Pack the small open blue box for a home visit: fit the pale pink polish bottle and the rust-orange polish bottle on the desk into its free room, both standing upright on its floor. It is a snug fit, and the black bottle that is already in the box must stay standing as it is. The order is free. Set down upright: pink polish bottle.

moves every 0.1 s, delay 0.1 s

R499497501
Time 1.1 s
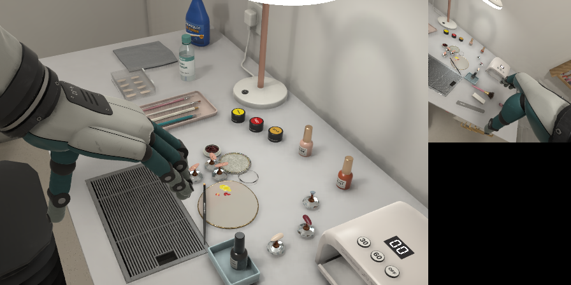C538 R476586331500600500590500543096t515488623i521606624m504606625r487607622l472604602e422599282

Rm500498500
Ri498500500m500481499r500489501l500498501
Ri496500500m500456485r500458494l502476507
Ri495500500m502445462r502437467l506446496
Rm502459456r503450448l507439468
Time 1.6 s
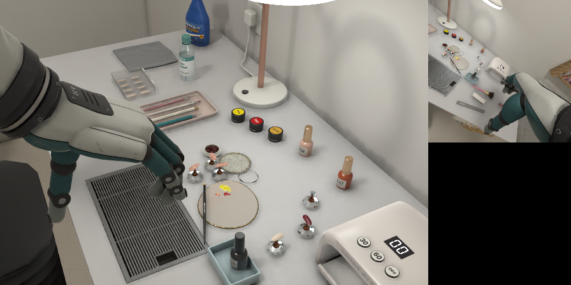C538 R476586331500600500590500543086t515488623i518605624m504572617r487576620l473589608e422599282

Ri498500500m502483469l505462455
Rl501489465
Rm500499494l500500486
Rm500500496r500500495l501500495
R498494501l501501497e503500500
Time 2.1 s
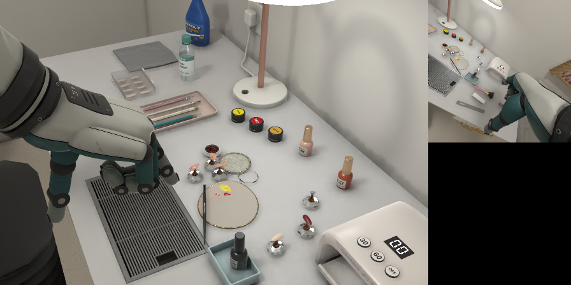C538 R476586331500600500590500543072t515488623i515605624m506543576r490540570l478538563e422599282

R497489501500500499500r500501497l500501497e504496499
R496482501l500501499e507492498
R496476501e514488498
R497471501e506477497
R498467502500500500500e484461496
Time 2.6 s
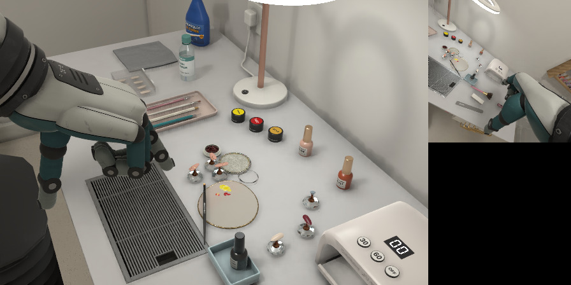C538 R475578331501600500590499543072t515488623i515605624m506544575r490540566l479539560e423593281

R498466502e472452497
R498467502500500499500e483461497
R496469501501500498500e497474496
R493468498501500497500e496479496
R490467497501500497500e496481495
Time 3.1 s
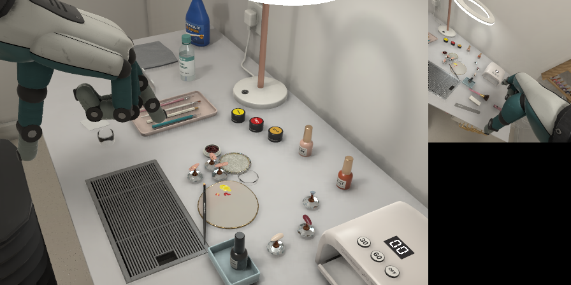C538 R474565331502600501590498543072t515488623i515606624m506544575r490541567l479539560e414576279

R488466497501500497500e498482495
R494470500e503481496
R508480506499500502500e504471499
R515487509498500504500e509472500
R512485508e507473500
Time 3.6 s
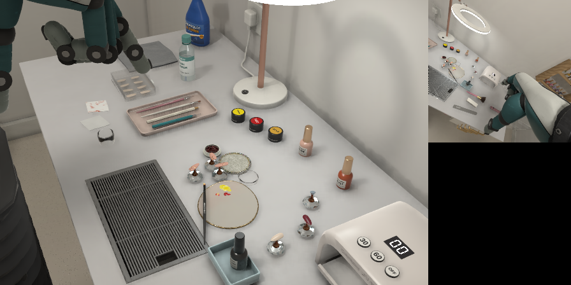C538 R473553330503600501590497543072t515488623i515606624m506544575r490541567l479539560e411563278

R505481504500500501500e509482498
R501478502e502479498
R500478502500500500500e499477498
R500478502e498476499
R501481503e511488498
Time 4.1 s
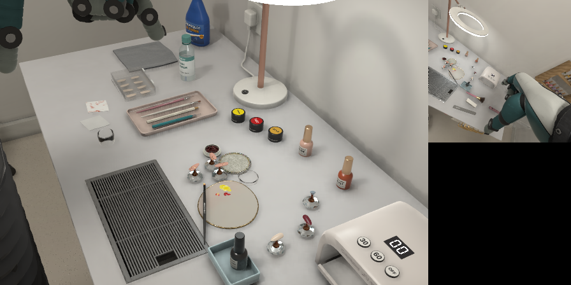C538 R475543331501600500590499543072t515488623i515606624m506544575r490541567l479539560e410547277

R501487503500500501500e528507498
R502494503e525511499
Re512506501
R500499502499500500500
hold
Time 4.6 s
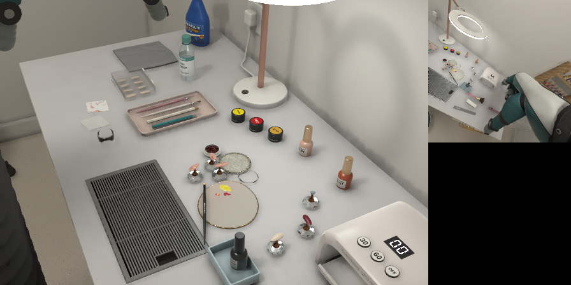C538 R476541331500600500590500544072t515488623i515606624m506544575r490541567l479539560e416548277

hold
R500496502
R501497502
R504499504499498499500
R509503507497495498500e515509502
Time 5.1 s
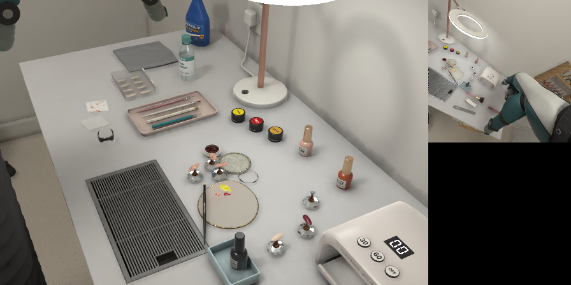C538 R476541331500600500590500544072t515488623i515606624m506544575r490541567l479539560e415547277

R515508511495492496500e520512504
R521512515494488495500e527516506
R526517519492485494500e532521509
R529520523491482492500e535525511
R530524527491481491500e536530514
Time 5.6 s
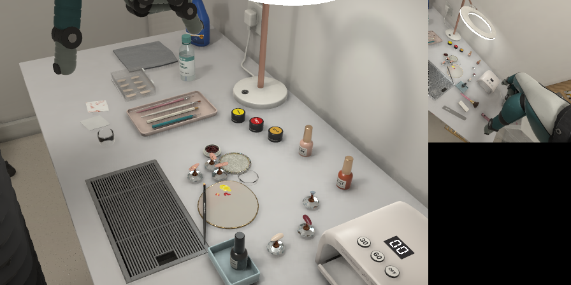C538 R487549338510599489578498562072t515488623i515606624m506544575r490541567l479539560e429556280

R530526529491480490500e536534517
R528527532491479489500e534537519
R526527534492479488500e530538521
R523527534493480487500e525538522
R519526533494481488500e520538523
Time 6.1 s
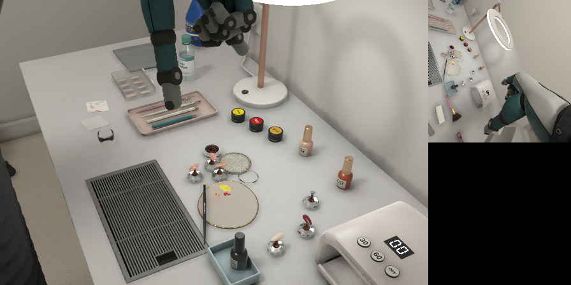C538 R502564352533593483551497586072t515488623i515606624m506544575r490541567l479539560e446575291

R515524532494483488500e517538522
R512520529496486489500
R508517525497488490500
R505513520497490492500
R503508516498493494500
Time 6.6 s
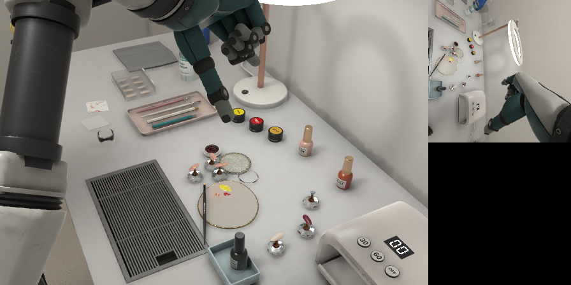C538 R508574364552585487530496595072t515488623i515606624m506544575r490541567l479539560e451589300

R502505511499496496500
hold
hold
hold
hold
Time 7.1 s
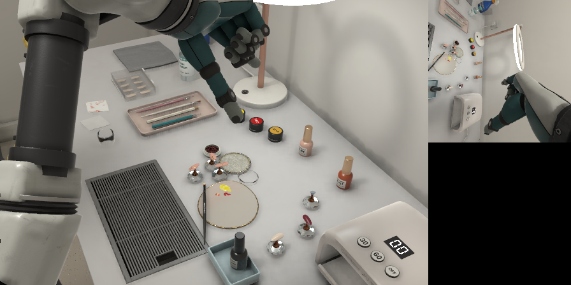C538 R510576368556582489525497597072t515488623i515606624m506544575r490541567l479539560e452595304

R499498502
R500499503t500506502i500494502
R501504507t500512501i500489501
R504510513i500488501
R508519521t500511500i500489500
R511525527t500511500i500488500
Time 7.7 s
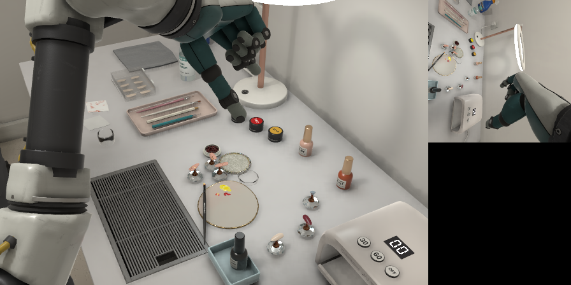C538 R510579370556582489525496597056t515498625i515594626m506544575r490541567l479539560e454601310

R512530532t500512500i500488500
R512532534t500512500i500489500
R513534536t500511500i500495500
R514535537499500499500t500503500i500495500
R515536540t500502500i500496500
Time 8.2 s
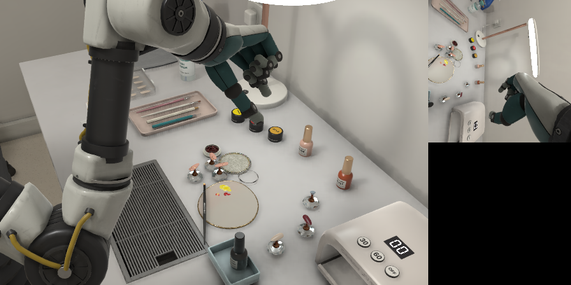C538 R518596387556582489524496597030t515516625i516578626m506544575r490541567l479539560e452625355

R516536541t500502500
R516535541t500504499i500495499m500500499r500500499l500500499
R517534541t500501500i500499500m500500499
R517532542t500501500m501500500
R518531543m500500501
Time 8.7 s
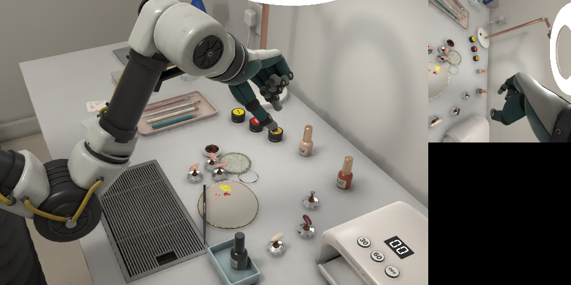C538 R526614407556582489524497597025t515519624i516573625m506544574r490540566l479539559e442629379

R518529544
R518528544
R518527545
R519526546
R520524546
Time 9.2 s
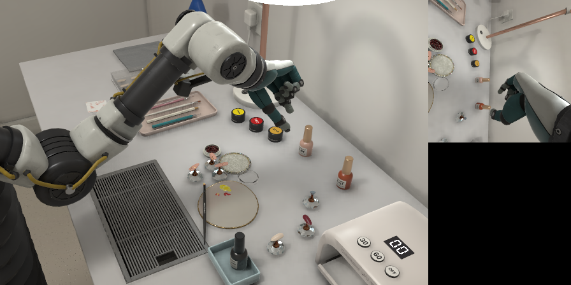C538 R534628426556582488524497597025t515519624i516574626m506544575r490540566l479539559e438626391

R519521544
R517517539
R514513533
R510509525
R507506517
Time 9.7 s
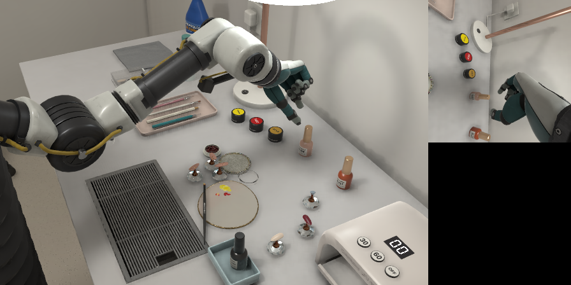C538 R543639447556582488524497597025t515519624i516574626m506544575r490540566l479539559e442616400

R504502509
hold
hold
hold
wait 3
R499497501
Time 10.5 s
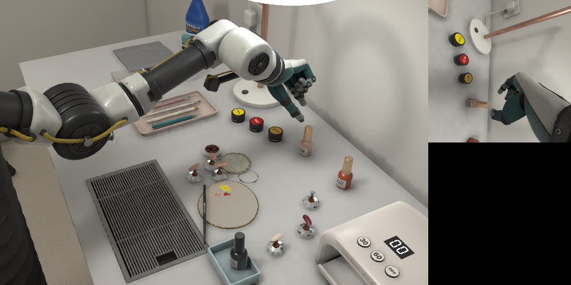C538 R546641452556582489524497597025t515519624i516574626m506544575r490540566l479539559e444613401

hold
hold
R498498500
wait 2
R499497500
Re502505501
Re503510502
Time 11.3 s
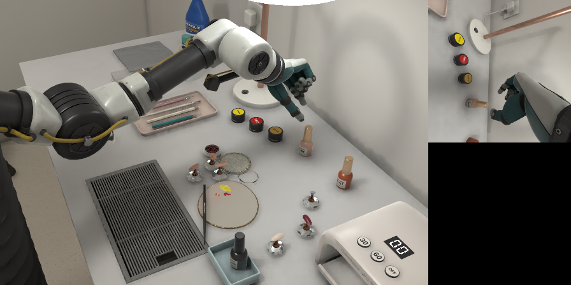C538 R546640452556582489524497597025t515519624i516574626m506544575r490540566l479539559e444613402

R498500501e503513502
Re502507502
hold
hold
hold
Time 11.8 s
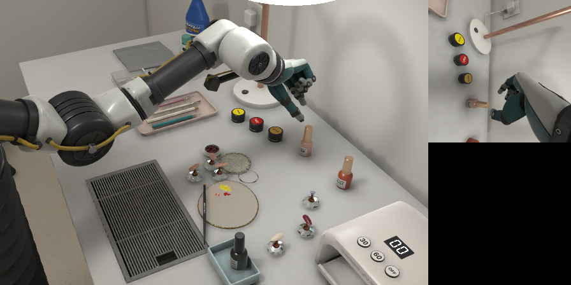C538 R546640452556582489524497597025t515519624i516574626m506544575r490540566l479539559e444617402

hold
hold
R501504499t500505500i500495500
R503510498
R506517497t500502500i500498500
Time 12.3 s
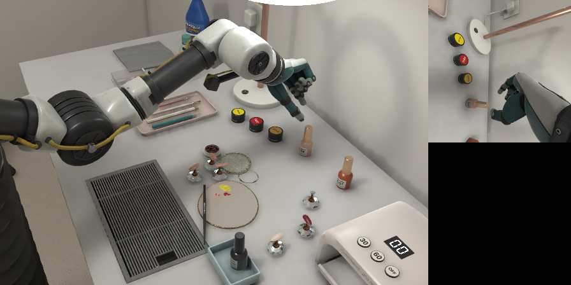C538 R546642452556582489524497597021t515521624i516572626m506544575r490540566l479539559e445617402

R507520496t500505499i500495499m500500499
R506519496t499500500i499499500
R504515497t500504499i500495499
R503511499t500507498i500492498m500500497r500500497l500500498
R502507499t500500501i500501500m500500501r500500501l500500501
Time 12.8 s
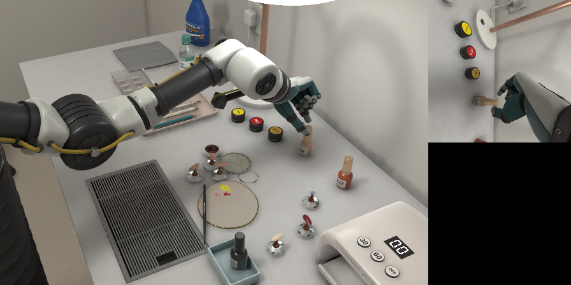C538 R549650450556582489524497597016t515525624i515568625m506543574r490540566l479539559e446617400

R501504499t500497501r500500501l500500501
hold
hold
Rt500505500i500496500
hold
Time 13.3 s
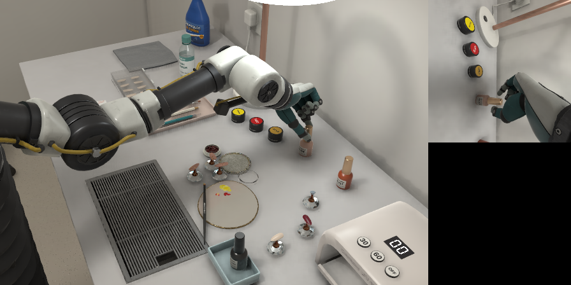C538 R550653450556582489524497597016t515525624i516569625m506543574r490540566l479539560e447617399

Rt500505500i500496500
Rt500504500i500496500
Rt500504500i500496500
Rt500504500i500496500
Rt500504500i500495500
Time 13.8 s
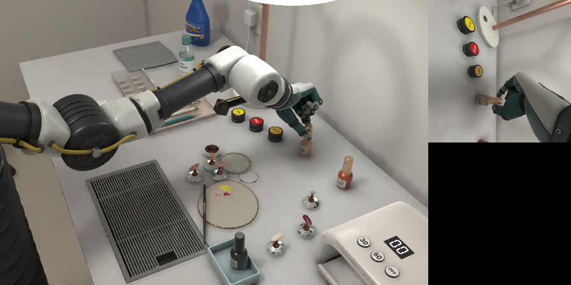C538 R550653450556582489524497597006t515532624i516562625m506543574r490540566l479539560e447617399

Rt500501500i500499500
Rt500505498i500495498m500500499l500500499
Rt501510497i501491497m500500497r500500497l500500497
Rt501513496i502488496l501500497
Rm500500497r500500497
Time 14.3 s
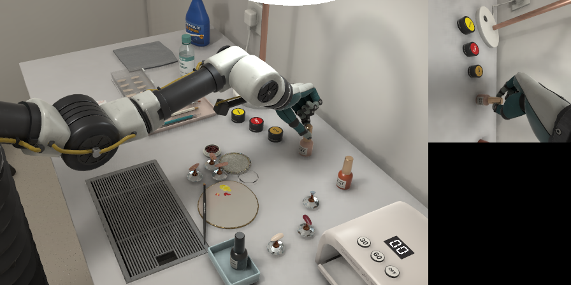C538 R550653450556582489524497597004t515533624i516560625m506544573r490540565l478539558e447617399

Rt501513496i502488496m500500497r500500497l501501498
Rm500500497l501501498
Rm500500497r500500497l500500498
Rm500500497r500500497l500500498
hold
Rm500500497r500501497l500501498
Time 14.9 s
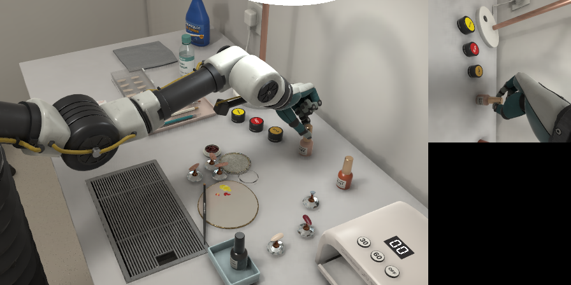C538 R550653450556582489524497597003t515534624i516560625m506544566r491540558l479540553e447617399

hold
Rm500500497r499501498l500501498
R498497501
hold
Rm500501499r500502499
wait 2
R498491500
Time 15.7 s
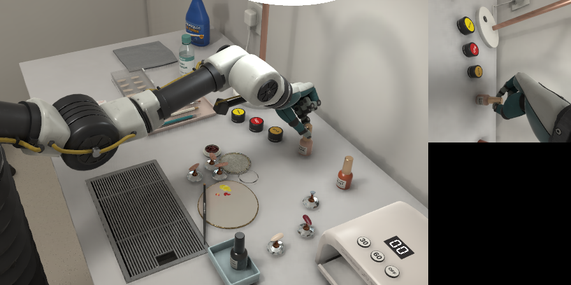C538 R550653450556582489524497597004t515534624i516560625m507545563r490543556l478541551e447617399

R498482499
R495471495
R492465490500501500500
R487467482
R482473474500502500500
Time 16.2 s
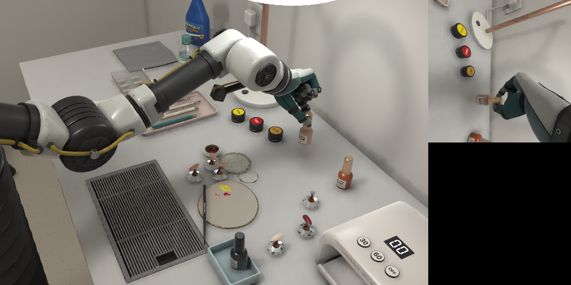C538 R548642447556582488525496597004t515534624i516560625m507545563r490543556l478541551e446618400

R476482465500502500500
R472488458500503501500
R470492454500504501500
R469493452500504501500
R468494452499504500500
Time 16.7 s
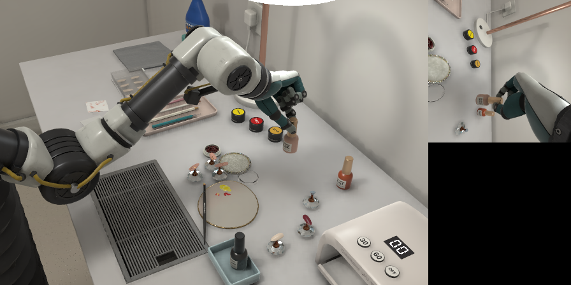C538 R536635428556582487529496596004t515534624i516560625m507545563r490543556l478541551e438629393

R468493452499504500500
R467493452499504501500
R467493451500504501500
R468494452500504501500
R468495452500504501500
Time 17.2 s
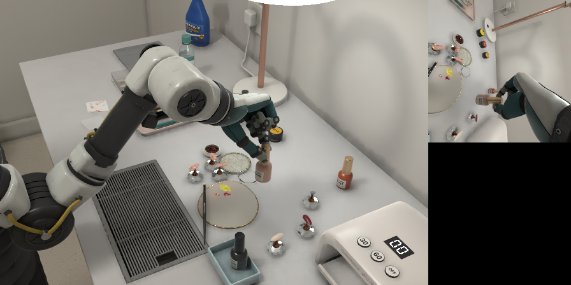C538 R519632401555582483536495593004t515534624i516560625m507545563r490543556l478541551e428643375

R469496453499503501500
R471497455499503500500
R474498461
R478498468500502500500
R484498478
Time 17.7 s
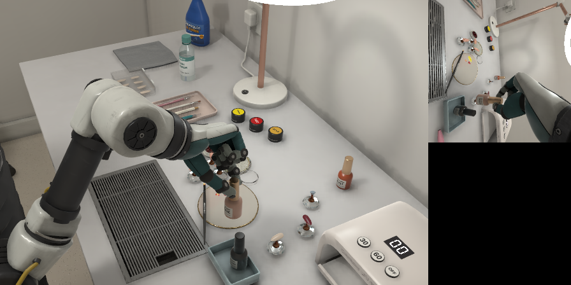C538 R507631382554582480539496592004t515534624i516560625m507545563r490543556l478541551e424648351

R489499486500501501500
R494499494
hold
hold
hold
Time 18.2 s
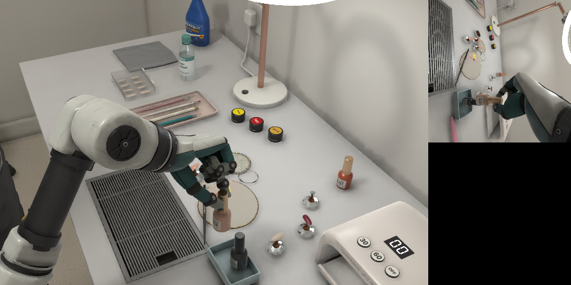C538 R503631376553582480541496591004t515534624i516560625m507545563r490543556l478541551e422646334

hold
R499506501
R499514502501500499500
R498522502502500499500
R498525502502500498500
R498523501
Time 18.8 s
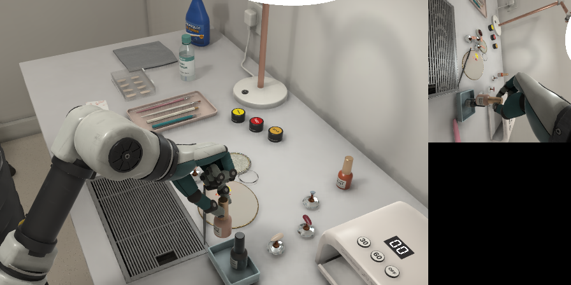C538 R503636377554582481541495591004t515534624i516560625m507545563r490543556l478541551e417647334

R499520501
R499514501
R499511500
R499505501
hold
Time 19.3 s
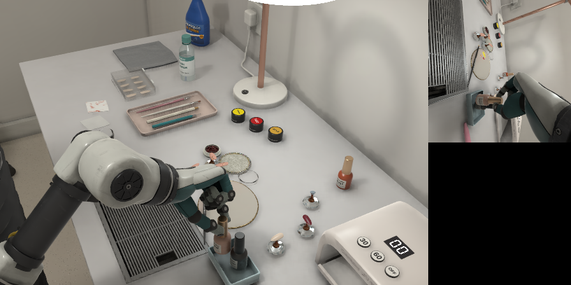C538 R503646377555582482541493591004t515534624i516560625m507545563r490543556l478541551e410649333

hold
hold
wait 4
R500499501
R501499501
R500500501
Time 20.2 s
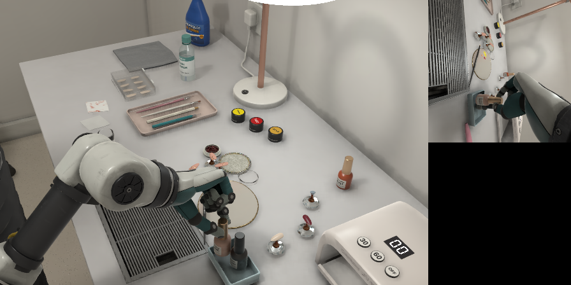C538 R503647377555582482540494591004t515534624i516560625m507545563r490543556l478541551e409649334

R499501501
R499502501
R499503501
R499504501
R498505500
